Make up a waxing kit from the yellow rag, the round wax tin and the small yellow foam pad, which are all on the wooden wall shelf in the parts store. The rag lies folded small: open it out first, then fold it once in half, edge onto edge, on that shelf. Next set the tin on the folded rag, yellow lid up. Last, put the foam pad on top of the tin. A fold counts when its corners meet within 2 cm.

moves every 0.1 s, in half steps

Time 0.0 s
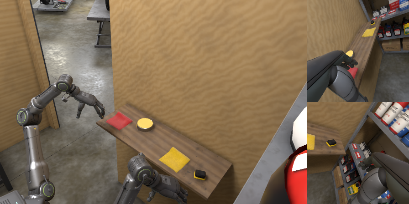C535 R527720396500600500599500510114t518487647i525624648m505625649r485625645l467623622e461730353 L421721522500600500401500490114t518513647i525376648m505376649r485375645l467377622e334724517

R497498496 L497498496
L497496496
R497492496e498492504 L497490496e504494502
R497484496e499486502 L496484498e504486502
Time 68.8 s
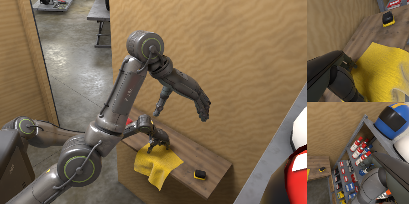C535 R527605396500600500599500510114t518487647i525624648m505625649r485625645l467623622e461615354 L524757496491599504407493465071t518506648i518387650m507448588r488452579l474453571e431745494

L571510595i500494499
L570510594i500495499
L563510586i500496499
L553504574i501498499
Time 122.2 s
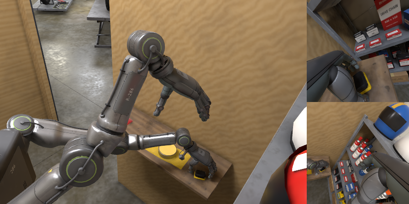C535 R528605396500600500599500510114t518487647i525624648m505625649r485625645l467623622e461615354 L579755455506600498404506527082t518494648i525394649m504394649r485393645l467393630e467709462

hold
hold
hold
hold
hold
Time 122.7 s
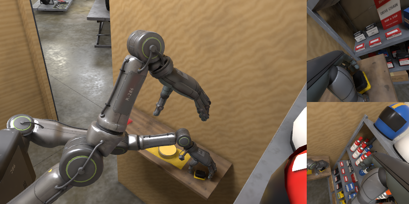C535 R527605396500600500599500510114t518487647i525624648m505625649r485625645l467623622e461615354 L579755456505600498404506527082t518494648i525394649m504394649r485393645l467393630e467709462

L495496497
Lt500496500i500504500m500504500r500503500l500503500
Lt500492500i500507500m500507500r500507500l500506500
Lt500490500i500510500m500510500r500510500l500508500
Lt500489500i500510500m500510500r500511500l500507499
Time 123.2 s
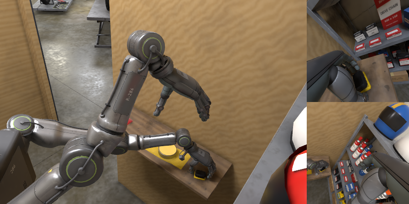C535 R528605396500600500599500510114t518487647i525624648m505625649r485625645l467623622e461615354 L579755456505600498404506527068t518487648i525401649m505401649r485400645l468401631e467709462

Lt500489500i500511500m500511500r500511500l500508499
Lt500490500i500511500m500511500r500510500l500509500
Lt500497500i500501500m500505500r500505500l500504500
Lt500498500i500500499m500499500r500503500l500503500
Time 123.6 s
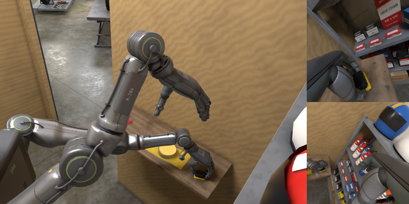C535 R527605396500600500599500510114t518487647i525624648m505625649r485625645l467623622e461615354 L579755456506600498404506527052t518481648i525410649m504411650r485412645l468410630e467709462

Lt500493499i500502499m500499499
Lt500490499i500505500m500501499
Li500505500m500503499
Lt501490498i500508499m500506499r500502500l500502500
Lt501489498r500503500l500503500
hold
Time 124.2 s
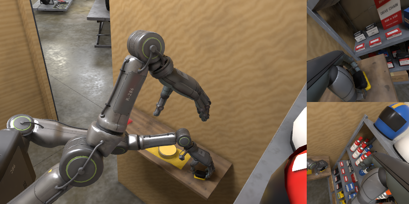C535 R528605396500600500599500510114t518487647i525624648m505625649r485625645l467623622e461615354 L579755456505600498404506527051t518479648i525410649m504410649r485416645l468413630e467709462

hold
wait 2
L491496495
hold
L490496497
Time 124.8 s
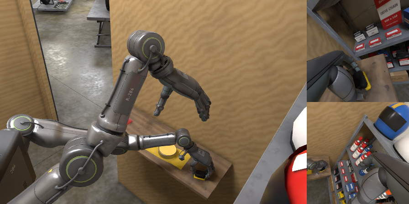C535 R528605396500600500599500510114t518487647i525624648m505625649r485625645l467623622e461615354 L579755456505600498404506527051t518479648i525410649m504410649r485417645l468414630e467709462

hold
hold
hold
hold
L493468496498500495500
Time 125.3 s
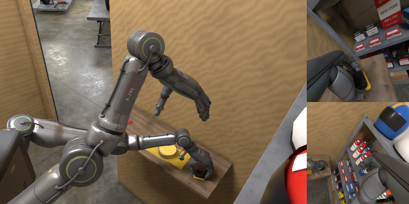C535 R527605396500600500599500510114t518487647i525624648m505625649r485625645l467623622e461615354 L579755456505600498404506527051t518479648i525410649m504410649r485417645l468414630e467710462

L489440499498500487500
L480416507495500484500
L465410522495500484500
L441430546498500492500
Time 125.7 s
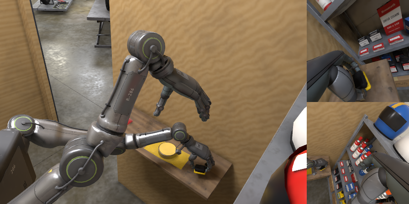C535 R528605396500600500599500510114t518487647i525624648m505625649r485625645l467623622e461615354 L576744458514599496405514526051t518479648i525410649m504410649r485417645l468414630e463715467

L421456567500500500500
L407480584501500507500
L402492590501500510500
L401496592502502513500
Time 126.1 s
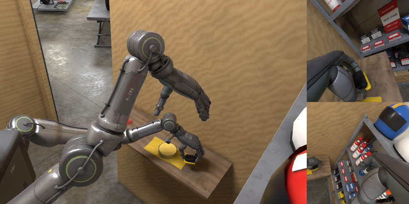C535 R527605396500600500599500510114t518487647i525624648m505625649r485625645l467623622e461615354 L565740469512599497404513526051t518479648i525410649m504410649r485417645l468414630e456723479

L401498592502502513500
L400498594504500514500
L400498594504500514500
L402498590504500514500
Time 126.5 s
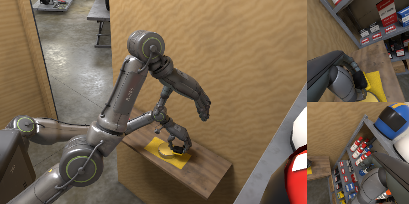C535 R527605396500600500599500510114t518487647i525624648m505625649r485625645l467623622e461615353 L548740485506600499404506527051t518479648i525410649m504410649r485417645l468414630e447727492

L411500581502500513500
L430510562501500507500
L452522542499500502500
L473534522497500496500
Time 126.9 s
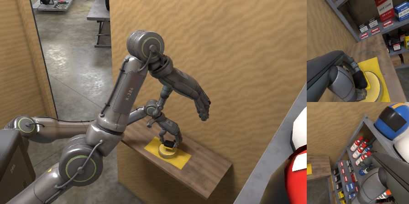C535 R527605396500600500599500510114t518487647i525624648m505625649r485625645l467623622e461615353 L538742495502600500404503527051t518479648i525410649m504410649r485417645l468414630e438728503

L486536509498500495500
L493528501
hold
hold
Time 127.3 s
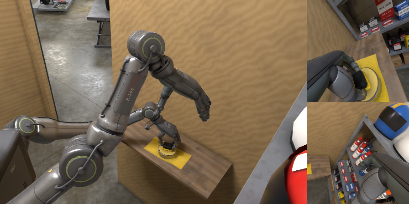C535 R528605396500600500599500510114t518487647i525624648m505625649r485625645l467623622e461615353 L536747496505600499404505527051t518479648i525410649m504410649r485417645l468414630e434732504

hold
hold
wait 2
L501496498
L502498496
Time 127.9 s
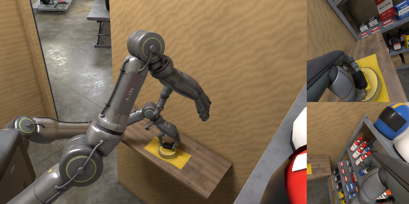C535 R528605396500600500599500510114t518487647i525624648m505625649r485625645l467623622e461615353 L536747496505600499404505527051t518479648i525410649m504410649r485417645l468414630e434732504

hold
L499498497
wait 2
Lt501494500i500503500m500502500
Lt501500500i500501500m500501500
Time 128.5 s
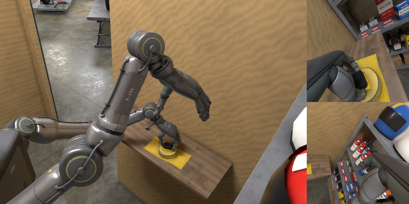C535 R527605396500600500599500510114t518487647i525624648m505625649r485625645l467623622e461615353 L537747496505600499404505527052t518480648i525410649m504410649r485417645l468414630e434732504

Lt500501500i500499500m500499500r500499500l500499500
hold
Lt499500500i500499500m500498500r500498500l500498500
Lt500501500i500499500r500498500l500498500
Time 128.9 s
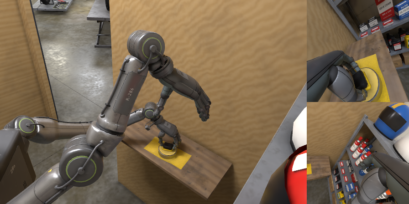C535 R528605396500600500599500510114t518487647i525624648m505625649r485625645l467623622e461615353 L537747496505600499404505527055t518481648i525408649m504408649r485416645l467413630e434732504

Lt500505500i500495500m500495500r500495500l500494500
Lt500507500i500492500m500492500r500488500l500488500
Lt500507500i500492500m500492500r500486500l501488500
Lr500488500
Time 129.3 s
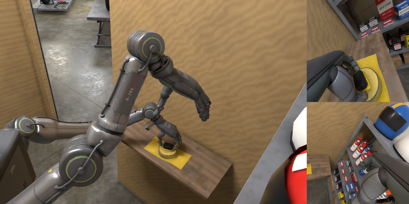C535 R527605396500600500599500510114t518487647i525624648m505625649r485625645l467623622e461615353 L537747496505600499404505527069t518488648i525401649m504401649r485404645l468401630e434732504

Lr500494500
Ll499497500
hold
Ll499498500
Ll500499500
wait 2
L497472496
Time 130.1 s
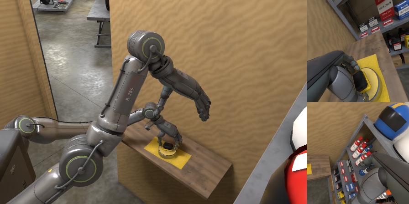C535 R527605396500600500599500510114t518487647i525624648m505625649r485625645l467623622e461615353 L537747496505600499404505527073t518490648i525399649m504399649r485398645l467395630e434732504

L497446496501500503500t500501500i500498500m501498500r500498500l500499500
L494416499502500505500t500505500i500495500m501495500r500495500l500496499
L484402500502500508500t500508500i500492500m500492500r500492500l500493498
L460396508t500510500i500490500m500490500r500490500l500491497
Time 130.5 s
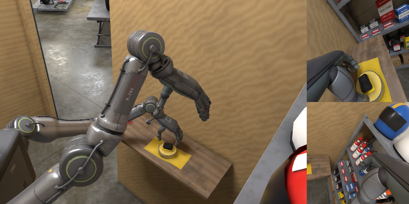C535 R528605396500600500599500510114t518487647i525624648m505625649r485625645l467623622e461615353 L536736497502600499404502527086t518496648i525392649m505392649r485391645l467389628e437726505

L431394518502500505500t500511500i500490500m500489500r500490500l500492496
L409398526t500510500i500491500m500490500r500490500l500493497
L400404530
L409420526t500503500
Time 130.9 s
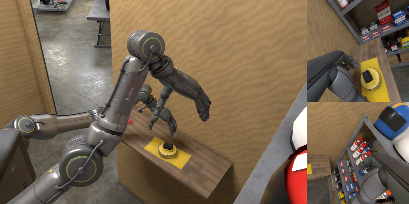C535 R528605396500600500599500510114t518487647i525624648m505625649r485625645l467623622e461615353 L525722500501600500404501527108t518507648i526381649m505381650r485380645l467383626e433719515

L426438519
L452462508
L476480503
hold
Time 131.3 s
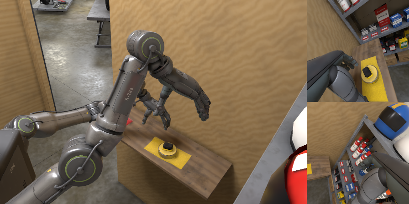C535 R527605396500600500599500510114t518487647i525624648m505625649r485625645l467623622e461615353 L515714503500600500404500527109t518508648i526381649m505381649r485380645l467382625e427714522

L496496498
hold
hold
hold
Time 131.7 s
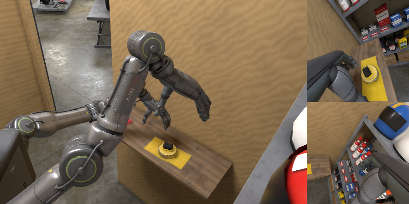C535 R528605396500600500599500510114t518487647i525624648m505625649r485625645l467623622e461615353 L515714503500600500404500527109t518508648i526381649m505381649r485380645l467382625e427714522

hold
hold
L497496496
L496496498
hold
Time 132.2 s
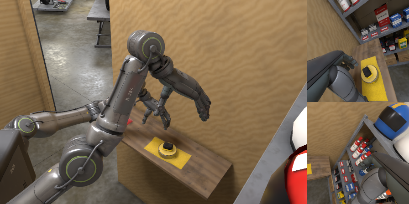C535 R528605396500600500599500510114t518487647i525624648m505625649r485625645l467623622e461615353 L515714503500600500404500527109t518508648i526381649m505381649r485380645l467382625e427714522

hold
hold
hold
hold
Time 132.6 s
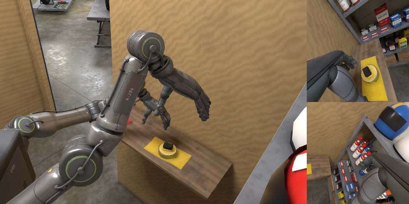C535 R527605396500600500599500510114t518487647i525624648m505625649r485625645l467623622e461615353 L515714503500600500404500527109t518508648i526381649m505381649r485380645l467382625e427713522

hold
hold
hold
hold
